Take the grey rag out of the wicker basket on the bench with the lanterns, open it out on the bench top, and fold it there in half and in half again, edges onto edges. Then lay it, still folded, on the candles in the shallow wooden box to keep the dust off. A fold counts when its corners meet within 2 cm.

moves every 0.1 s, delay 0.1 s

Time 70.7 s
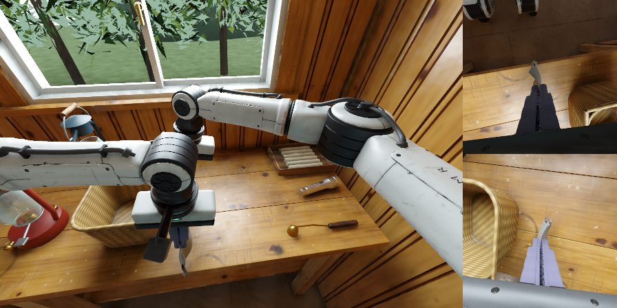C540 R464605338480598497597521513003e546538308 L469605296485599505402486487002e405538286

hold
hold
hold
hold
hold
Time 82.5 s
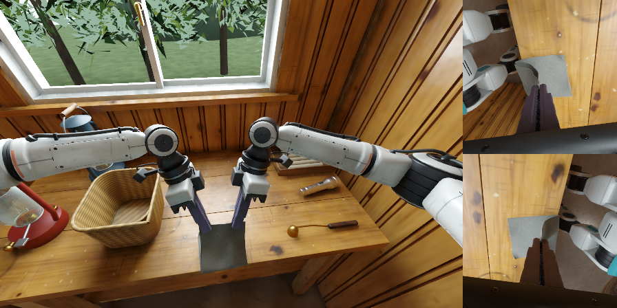C540 R502616312478593469514472405003e585558301 L482616310529593477487528595002e401539283

L500500499500500500500
hold
hold
L500499500
L500499501
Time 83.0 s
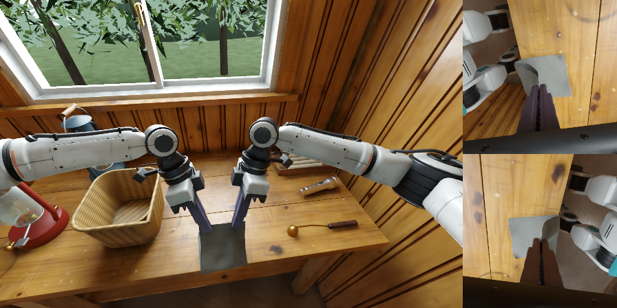C540 R502616313478593470513473405003e585558302 L482616310529593477487527595002e401539284

hold
hold
hold
R497511506494498504500 L497509503494497504500
R495522512488495508500 L495518507488495509500
R495527513485495509500 L496523509485495509500
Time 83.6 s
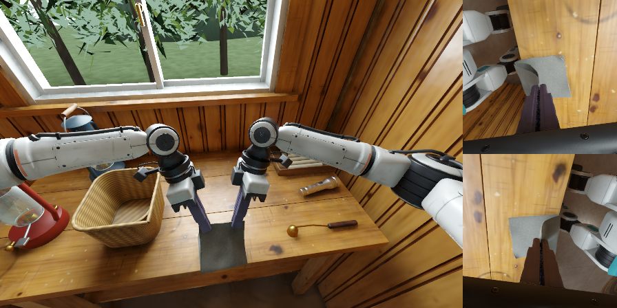C540 R502617314476591467515470406003e584560302 L482617311528593475485530594002e403540285

R495525512485496508500 L497522507485496508500
R495522509488497506500 L497520504487497506500
R497520507491498503500 L498517504491497504500
R499516506495499501500 L499515503495498502500
R500513503498499499500 L499512501497499500500
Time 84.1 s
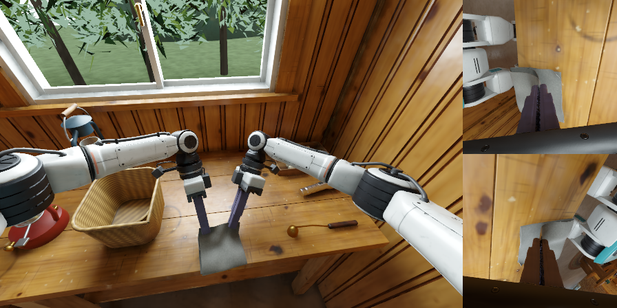C540 R499630319468575442528449418003e569568302 L480628314518586453473550582002e421549290

R500507502 L499507500
R500502501
R500500501500500500500 L500501500
R500500500
L500500500
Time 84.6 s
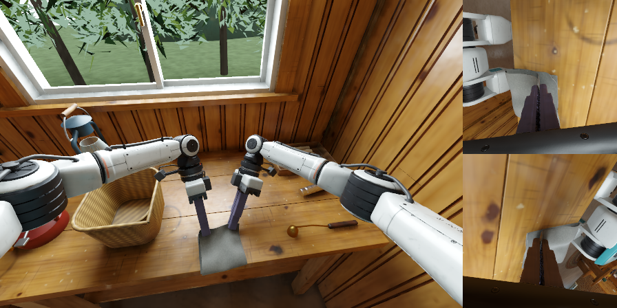C540 R499634320469574441528448420003e565569302 L480631314519585451472553581002e423552291

hold
R497500503 L497499500
R494500505500500500514 L495499500500500500514
R495499504500500500508 L495499500500500500508
R499500502500500500519 L498500501500500500519
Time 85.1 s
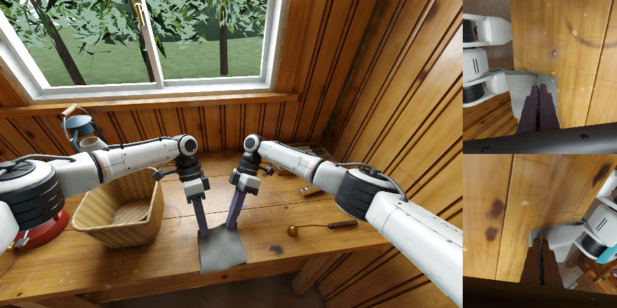C540 R497634322469574441528447420007e563569303 L479631314519585451472552581002e422552290

R500500501
R499499503501500500507 L500499503500500500521
R498493512505500501500e503491503 L498492512505500502500e500488501
R497487520510500503509e509487504 L496483520511500503509e493477502
R499482516513500504500e523490502 L496477516515500504500
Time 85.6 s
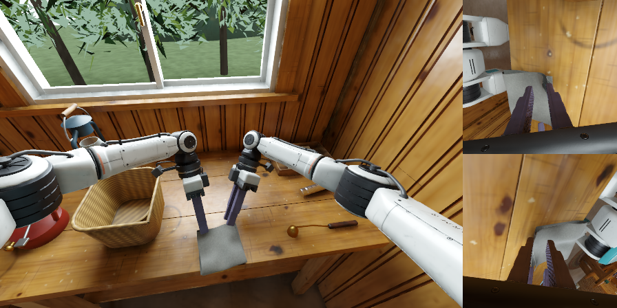C540 R497632326468577445529452417032e562567303 L478629318517588456472547583032e422550291

R501480508514500504508e533492500 L497473508517500505507
R503478502514500504500 L496469502518500505500
R504480497513501503505 L494467497517499504500
R503484493510503499500 L490467492514498501500
R503489490508505495505 L485466489511497499500
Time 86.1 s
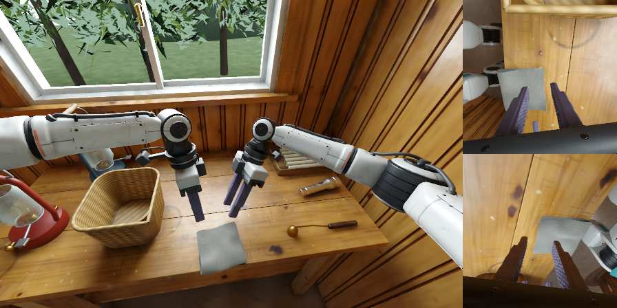C540 R498621328463587467530477407046e579562303 L475612320510599487468515593039e409533288

R503493489507506493500 L481466487509496498500
R503495489507506493503 L480466486508495498500e467478474
R502498488507505493500 L478468485507494499500e471479473
R500499488506504493503 L477471485506492500500
R498500489506502492500 L476473485504489499500
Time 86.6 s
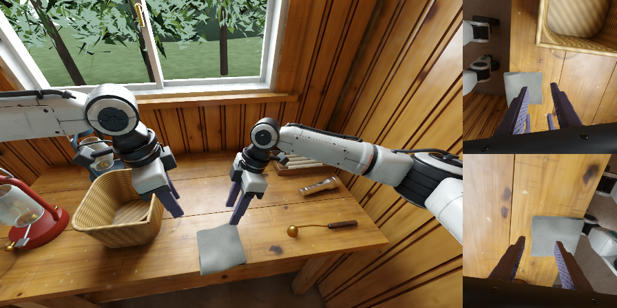C540 R499618322472595484517488402057e586558302 L464594313513599507459499591039e391520274

R496501489506501492503 L474474486502488499500
R495502488505501492500 L474474486502488500500
R496502489505501492500 L476477486502489500500
R498501494503500495500 L486486491501493500500
hold
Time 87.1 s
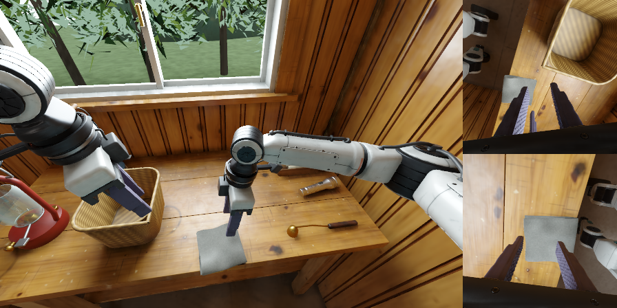C540 R497619316486599495513497401060e580555304 L451580306512598516440495580039e378516258

L500500501
hold
R499500499
hold
L500501500
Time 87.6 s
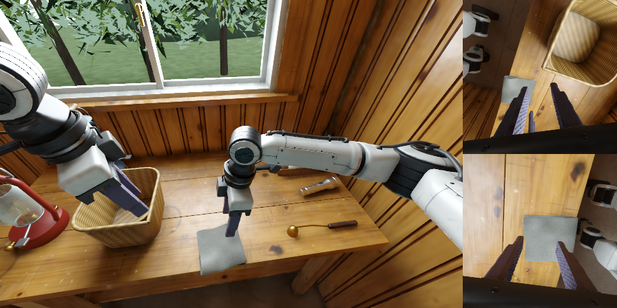C540 R497619316486599495514496401060e579555305 L450580305512598516439495579039e377515257

L500501500
hold
hold
R493518494502495495487
R486535488505491491480
R485536488505491491500e468509503
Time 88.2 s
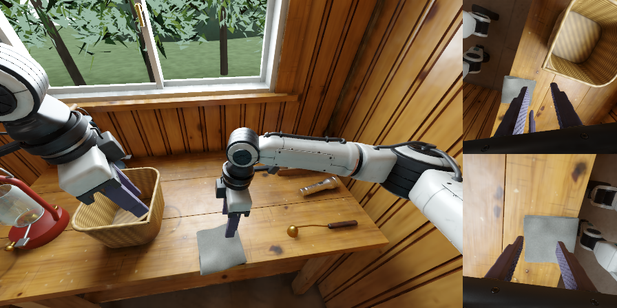C540 R495622315490599495516497401060e576556305 L450580305512598516439495579039e377516257

R489530492503493494500e475507501
R494524495502496497500
R498518496
R500509495
R502503492
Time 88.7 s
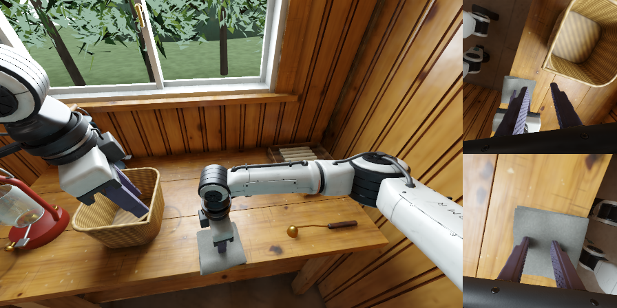C540 R490638311500600500527500404040e565561305 L450580305512598515439495579039e377516257

R503503490
R504501489
R503490491
R502480493500500500513
R502479493506502501500 L500500500
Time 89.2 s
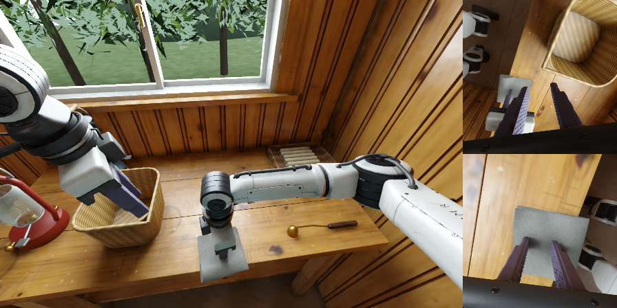C540 R491636306500600501527501404040e566561305 L450580305512598515439495579039e377516257

R503484490512504502528
R503489489515505503500
R503493488516505503521
R504496487517505503500
R503499487517505503506
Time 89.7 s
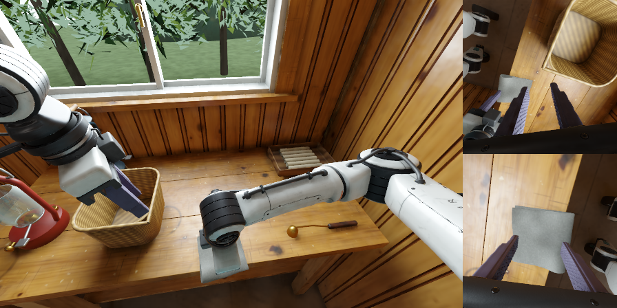C540 R493628301496597523519524405082e568559306 L450580305512598516439495579039e377516257

R502503489517504503500
R502508491517502503500
R502513493515501503500
R501515495512500502500e482512495
R500516497507500500500
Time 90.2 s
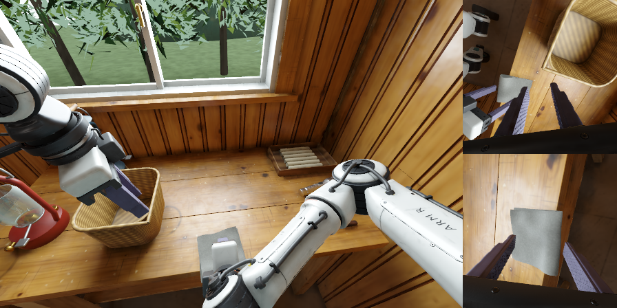C540 R494631295492584554511554417088e559565304 L450580305512598515439495579039e377516257

R500517499
R500518499
R500517499
R500510500
hold
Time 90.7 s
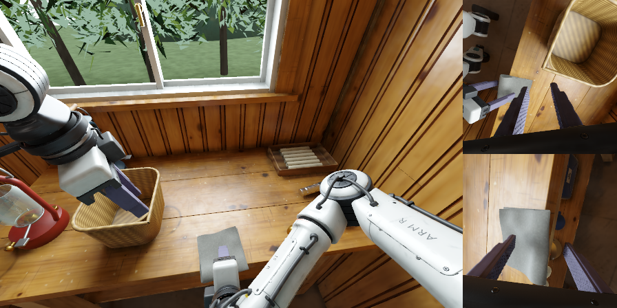C540 R494640294492580559511559420088e555570302 L450580305512598516439495579039e377516257

hold
hold
R499499507
R498499515
R498499518
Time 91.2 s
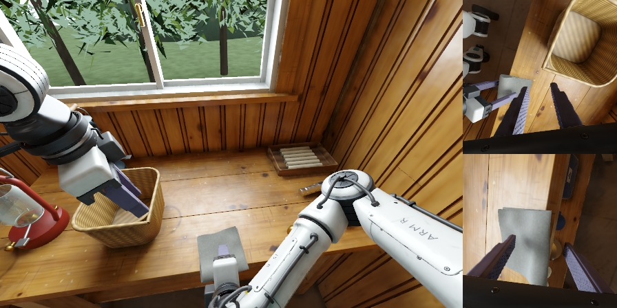C540 R494640296492581559511559420088e556570302 L450580305512598516439495579039e377516257

R498497517
R498490510
R499483503
R500480501e501488505
R501481500500500500485e500489504
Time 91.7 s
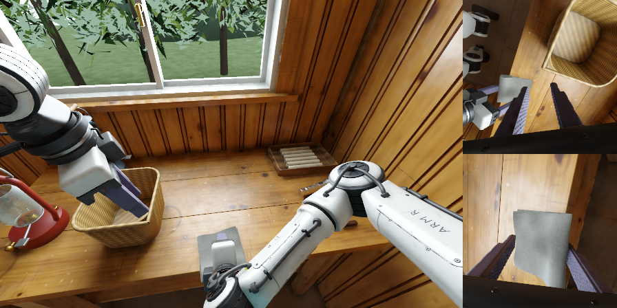C540 R493635302492581558511559420088e559565304 L450580305512598516439495579039e377516257

R500488500e499494502
R499496500500500500471e500498501
Re500500500
R501501499500500500465
R501503497
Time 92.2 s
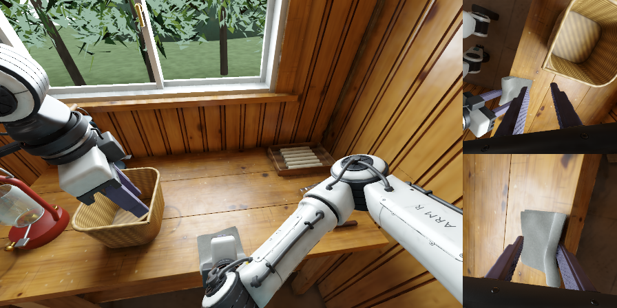C540 R493631302492581558511559420048e559562305 L450580305512598516439495579039e377516257

R501504495500500500485
R500504495
R500503495500500500486
R501503495
R501504495500500500492
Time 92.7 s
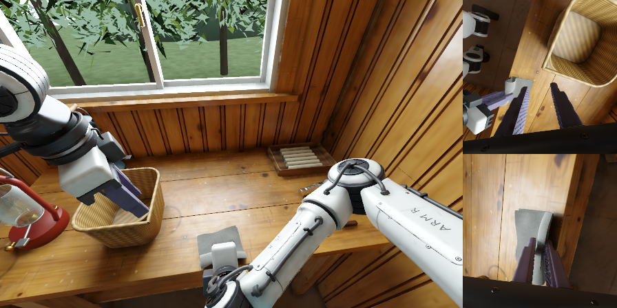C540 R493633300492581558511559420016e558564305 L450580305512598516439495579039e377516257

R500504495500500500492
R500504495
R501503496
R501502496
hold
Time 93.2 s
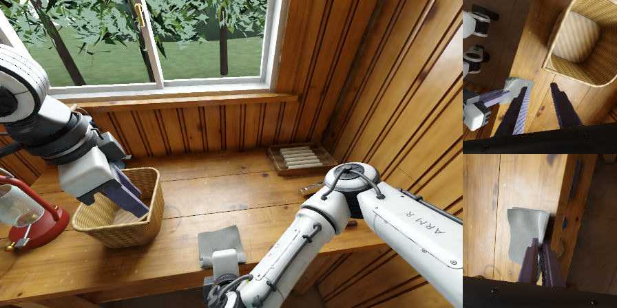C540 R494635297492581558511559420007e557566304 L450580305512598516439495579039e377516257

hold
R500499500
R500498500
hold
hold
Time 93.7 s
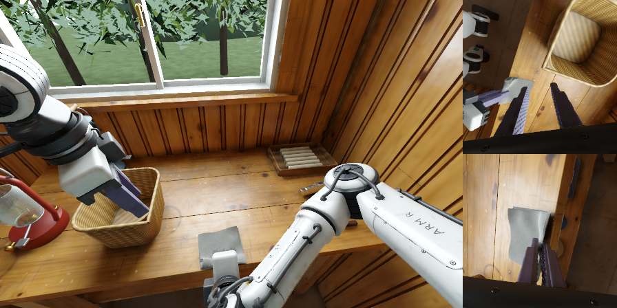C540 R494634297492581558511559420007e557567304 L450580305512598516439495579039e377516257

hold
R500488503
R500475505
R500471505499501499500e500483506
R500472507e497474508
R500472510499501498500e496463510
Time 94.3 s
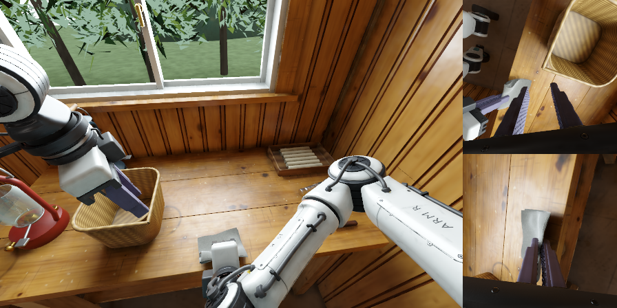C540 R494626298493581558511558420007e557562305 L450580305512598516439495579039e377516257

R501472512e497458508
R502472514500501498500e501460506
R503474517501502498500e504463504
R506478521e511471502
R509483523501501499500e518479500
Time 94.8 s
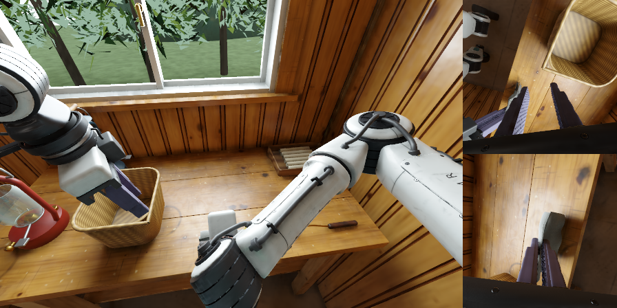C540 R495610305496581558511558419007e557541309 L450580305512598516439495579039e377516257

R512487524e521487498
R513488526502500500500
R513489526503500500500
R512490524502501499500
R508494515
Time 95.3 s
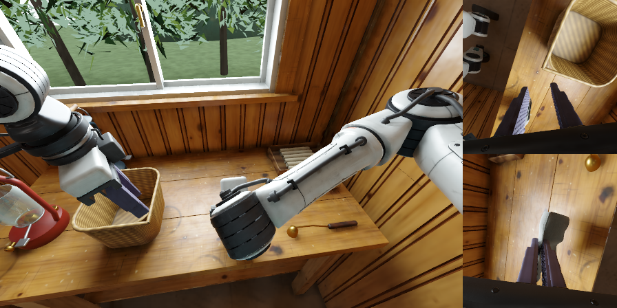C540 R501603319498580560511560421007e570533308 L450580305512598516439495579039e377516257

R503498505501500500500
R500500500
hold
hold
R500500500
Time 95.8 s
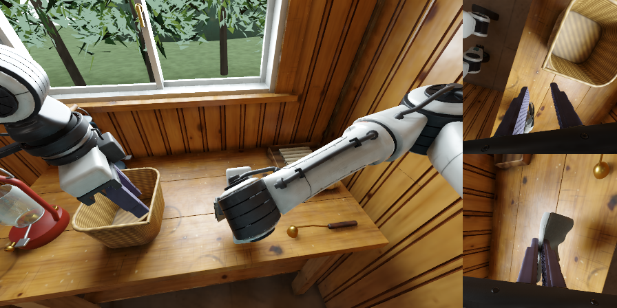C540 R503601323498579561511561421007e573532308 L450580305512598516439495579039e377516257

hold
hold
hold
hold
hold
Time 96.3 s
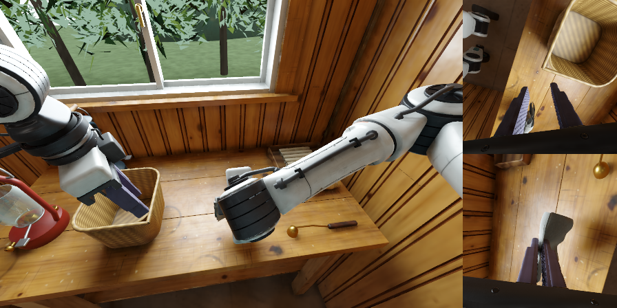C540 R503601323499579561511561421007e573532308 L450580305512598516439495579039e377516257

hold
hold
hold
hold
hold
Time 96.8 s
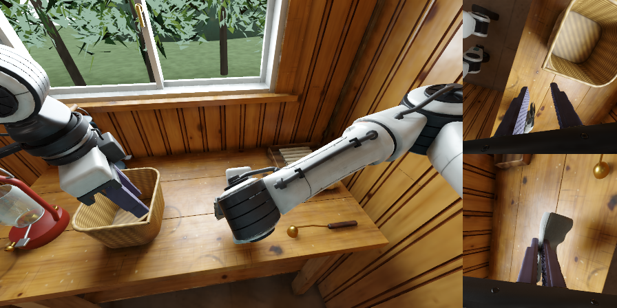C540 R503601323499579561511561421007e573532308 L450580305512598516439495579039e377516257

hold
hold
hold
hold
hold
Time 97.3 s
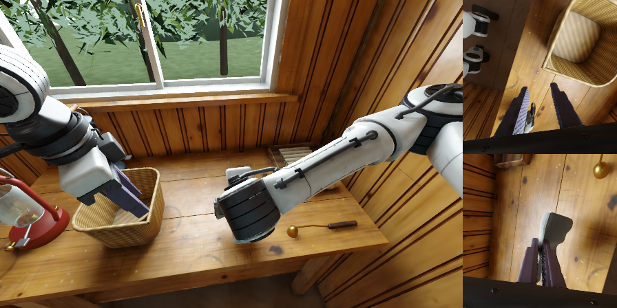C540 R503601323499579561511561421007e573532308 L450580305512598516439495579039e377516257

hold
hold
hold
hold
hold
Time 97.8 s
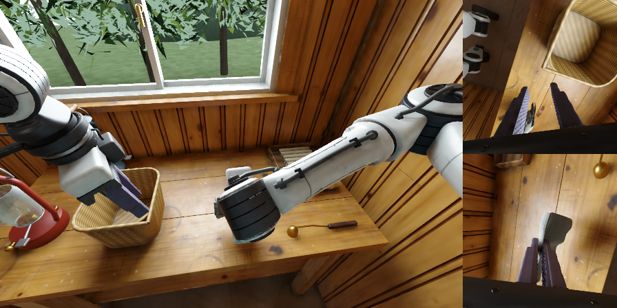C540 R503601323499579561511561421007e573532308 L450580305512598516439495579039e377516257

hold
hold
hold
hold
hold
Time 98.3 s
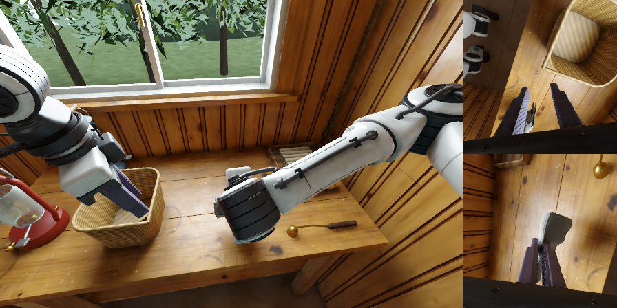C540 R503601323499579561511561421007e573532308 L450580305512598516439495579039e377516257

hold
hold
hold
hold
hold
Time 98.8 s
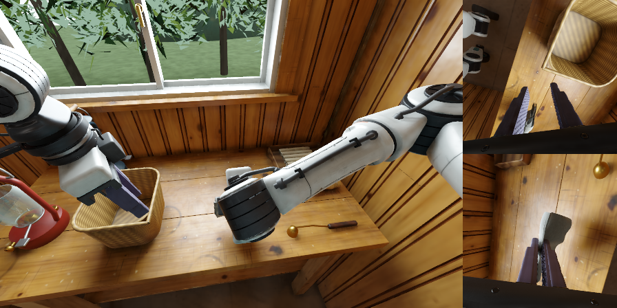C540 R503601323499579561511561421007e573532308 L450580305512598516439495579039e377516257

hold
hold
hold
hold
hold
hold
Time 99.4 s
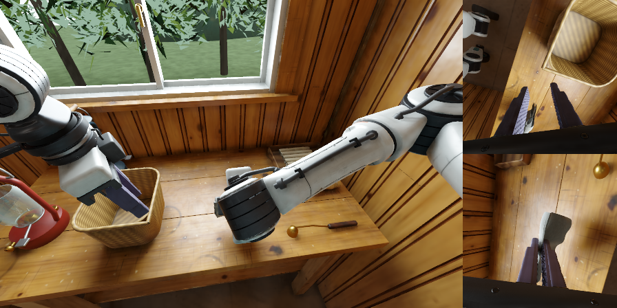C540 R503601323499579561511561421007e573532308 L450580305512598516439495579039e377516257

hold
hold
hold
R514497517
R528494534501500500500
R535494540502500501500
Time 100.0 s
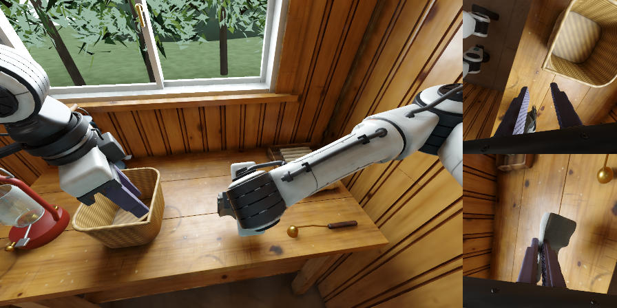C540 R508600328499579561511561421007e577531307 L450580305512598516439495579039e378516257

R534493539
R533493538502500500500
R533494538502500500500e532496482
R533494539502500500500e528496483 Le501497499
R532493539502500500500e525500484
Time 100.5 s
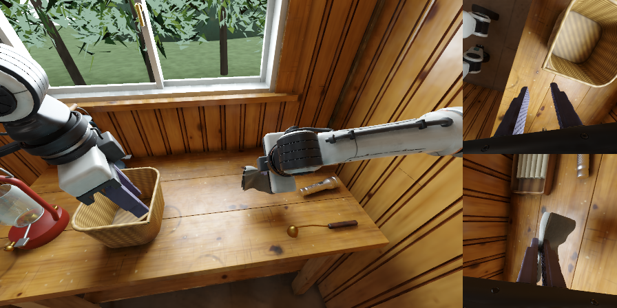C540 R526596350498577564511563423007e599529298 L450580305512598516439495579039e377515257

R533493539502500500500e519500486
R533495539502500500500e517501487
R532496539503500501500e512502490
R532498539
R531499540502500500500
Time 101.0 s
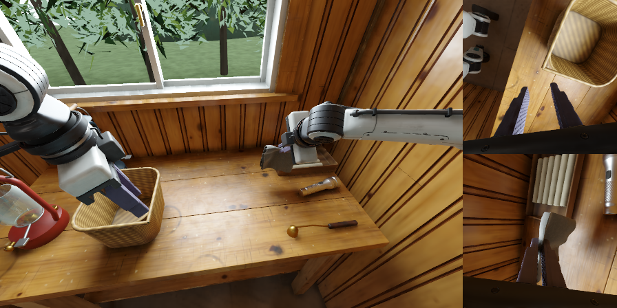C540 R544594372497575566510566426007e609529290 L450580305512598516439495579039e377515257

R531500541502500500500
R530500541502500500500
R530501540503500500500
R529502539
R527502538502500501500
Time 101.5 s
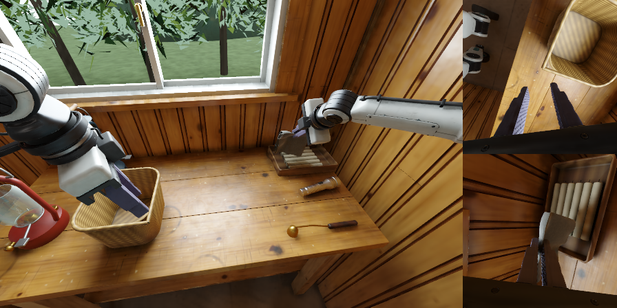C540 R562594394497573568511568428007e610532290 L450580305512598516439495579039e377515257

R522502535502501501500
R517503532502500500500e484503513
R511505528502500500500
R508505525
R505507523501500500500
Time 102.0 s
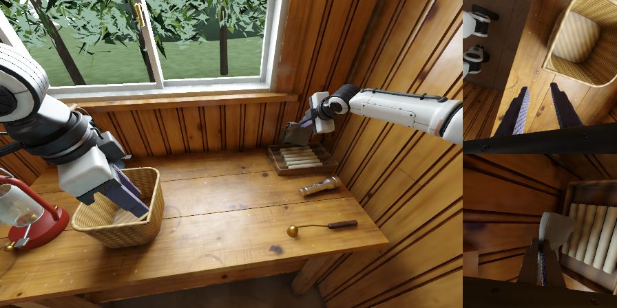C540 R573596412497571570510570429007e603534296 L450580305512598516439495579039e377515257

R504507521
R502504512501500500500
R500501504
hold
hold
